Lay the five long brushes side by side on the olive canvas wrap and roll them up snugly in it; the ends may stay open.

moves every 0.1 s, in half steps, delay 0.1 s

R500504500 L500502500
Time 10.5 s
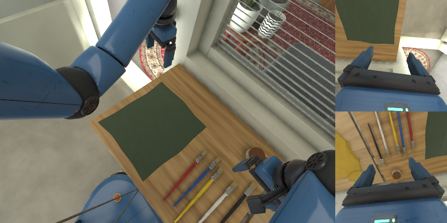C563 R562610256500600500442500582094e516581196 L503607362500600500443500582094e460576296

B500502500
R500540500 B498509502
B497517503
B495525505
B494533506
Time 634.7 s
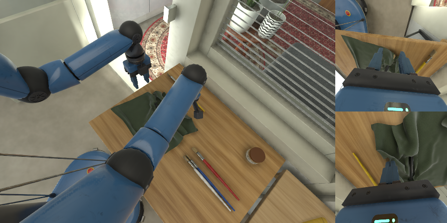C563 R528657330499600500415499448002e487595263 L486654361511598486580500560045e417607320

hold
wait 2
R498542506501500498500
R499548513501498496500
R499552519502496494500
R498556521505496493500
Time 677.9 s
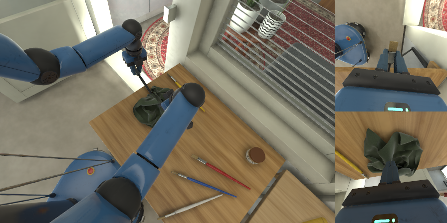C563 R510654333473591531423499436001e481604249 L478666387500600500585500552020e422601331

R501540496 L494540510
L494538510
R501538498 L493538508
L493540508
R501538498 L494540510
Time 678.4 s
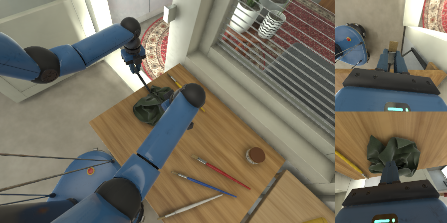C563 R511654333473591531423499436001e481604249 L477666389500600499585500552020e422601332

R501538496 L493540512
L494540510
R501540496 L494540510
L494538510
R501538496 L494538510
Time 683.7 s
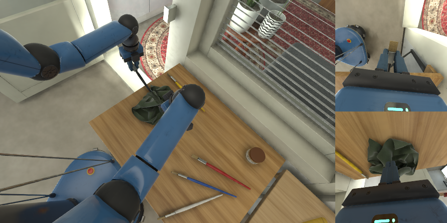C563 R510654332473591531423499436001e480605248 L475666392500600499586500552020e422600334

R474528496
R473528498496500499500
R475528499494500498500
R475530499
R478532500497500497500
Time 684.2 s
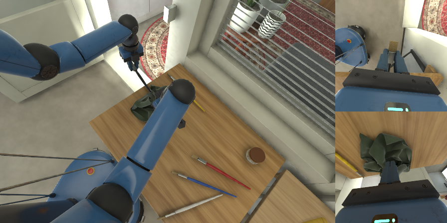C563 R503651331476593528423499437001e477606247 L475666393500600500586500552020e422600334

R483534500
R489536500
hold
hold
hold
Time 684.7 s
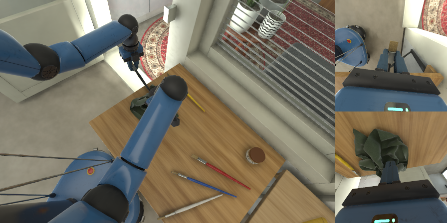C563 R499650331477594527423499437001e475607246 L475666393500600500586500552020e422600334

hold
hold
hold
hold
hold
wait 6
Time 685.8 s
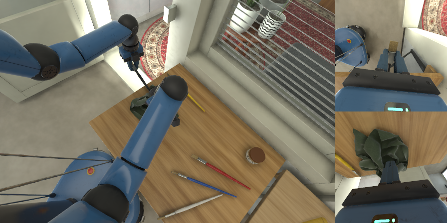C563 R500650331477594527423499437001e475607246 L475666393500600500586500552020e422600334

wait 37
R501540496 L499540504
R503540493 L496540505
R503538493 L498538506
R503536493 L499540504
R505538493 L498540506
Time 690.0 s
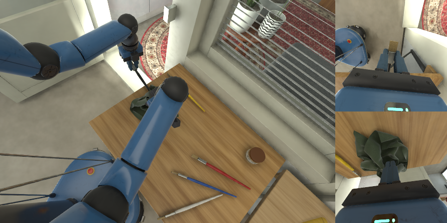C563 R500650331477594527423499437001e475607245 L474666393500600499586500551020e422600335

R505540493
R505540493 L499540504
R503540493 L496540505
R503538493
R503538493 L497538501
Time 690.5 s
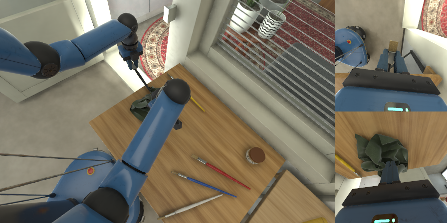C563 R501650329477594527423499437001e475607244 L474666395500600500586500552020e422600336

hold
R501540498 L499540502
L500540500
hold
hold
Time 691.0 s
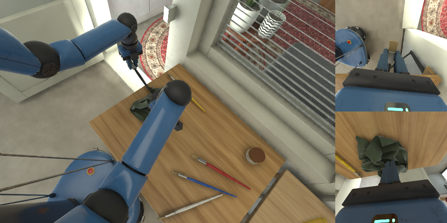C563 R502650328477594527423499437001e475607244 L473666395500600500585500552020e422600336

R501538496 L499540502
R502538494 L499538504
R503540493 L499538504
R505540493 L497540503
R505540493 L497540503
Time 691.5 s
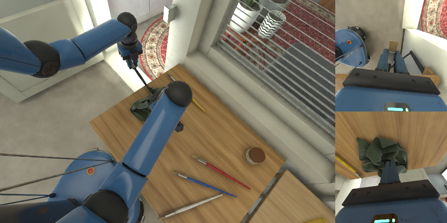C563 R502650327477594527423499437001e475607243 L473666396500600500586500552020e422599336

R502540494 L497540503
R502538494 L498538506
R502538494 L498538506
R502540494 L496538505
R502540494 L497540503
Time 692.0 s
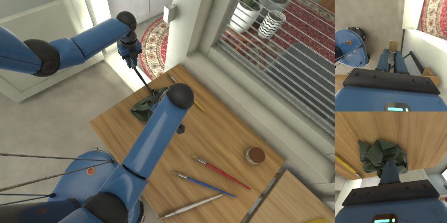C563 R503650325477594527423499437001e475608242 L472666397500600500586500552020e422599337

L499540502
hold
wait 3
R501538498 L497540501
R502538494 L497540503
R503540493
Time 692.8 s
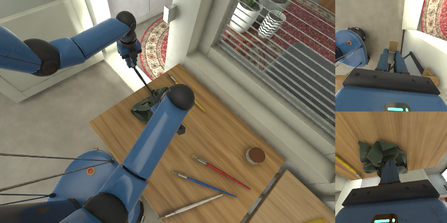C563 R504650325477594527423499437001e475608242 L472666397500600500585500552020e421599337

R505540493 L499538504
R505540493 L499538504
R503540493 L496538505
R502540494 L497540503
R502538494 L499540504
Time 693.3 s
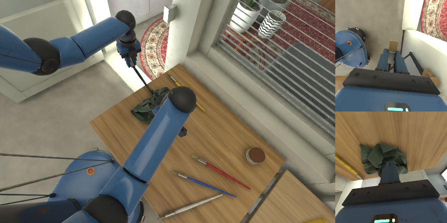C563 R505650323477594527423499437001e474608241 L471666398500600500585500552020e421599338

R503538493 L499540504
R503540493 L497540503
R501540496 L497540501
hold
hold
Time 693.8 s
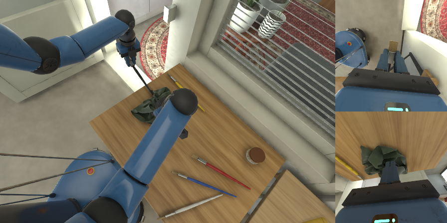C563 R505650321477594527423499437001e474608240 L471666399500600500585500552020e421598338

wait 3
R505540493498500499500
R510540487497500497500
R512538485495500496500
R512538485495500496500
R511538487495500496500
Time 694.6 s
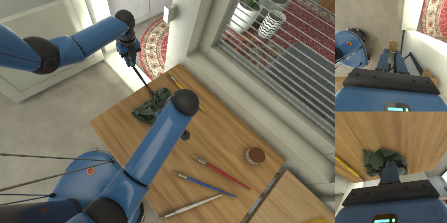C563 R507650319479595524423499437001e474609240 L471666399500600500585500552020e421598338

R510540485
R510538485497498497500
R510540485495500496500
R510540485495500496500
R510540485495500496500
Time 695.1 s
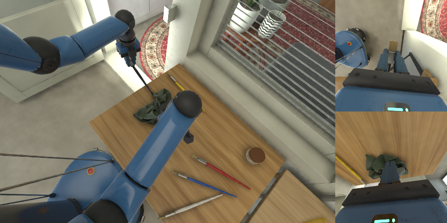C563 R510650315482596520423499437001e475609239 L471666399500600500585500552020e421598338

hold
hold
hold
R505538493498500499500
R510538487496500499500
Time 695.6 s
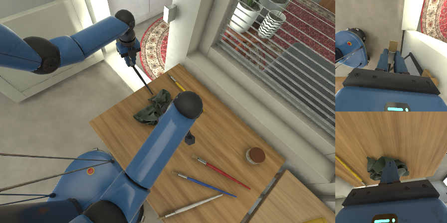C563 R512650313484597518423499437001e475609239 L471666399500600500585500552020e421598338

R510540485495500496500
R510540485495500496500
R510540485495500496500
R510540485495500496500
R510540487497500497500
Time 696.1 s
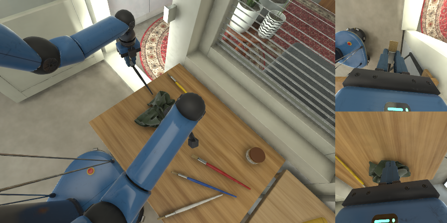C563 R515650309487598514423499437001e475609238 L471666399500600500585500552020e421598338

R508538486497500497500
R508538484495500496500
R510538485495500496500
R507540492
R503540497
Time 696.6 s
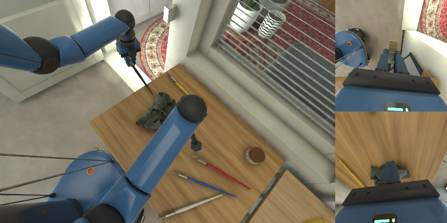C563 R517649305490599511423499437001e474609237 L471666399500600500585500552020e421598338

hold
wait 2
L500538500
L500532500
L501526503
L505522504501498498500
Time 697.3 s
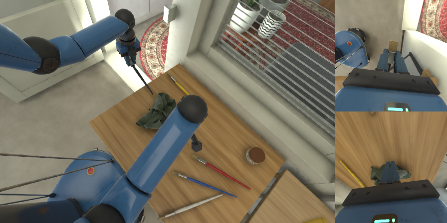C563 R517649305490599511423499437001e475609237 L471665399500600500585500552020e421598338

L509518506501496496500
L513518505501496496500
L517518505504496495500
L524518505505496493500
L531520504505496493500
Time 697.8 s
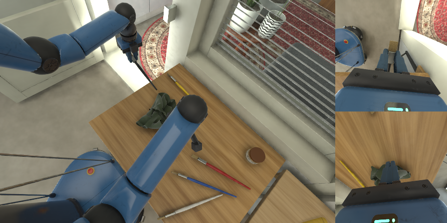C563 R517649305490599511423499437001e475609237 L474660401504600502583496555020e422598338

L538522502506496491500
L543526500506496490500
L548528497507494488500
L555528496509494488500
L559530491509496488500
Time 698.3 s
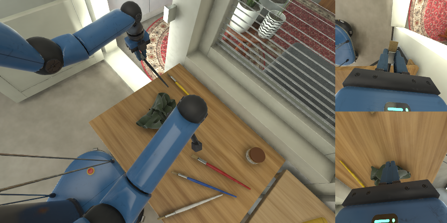C563 R517649305490599511423499437001e475609237 L486656401512599509580485558020e424598338

L563534486509496488500
L563538482509494488500
L563540477506496490500
L562542473506498491500
L560542472506498491500
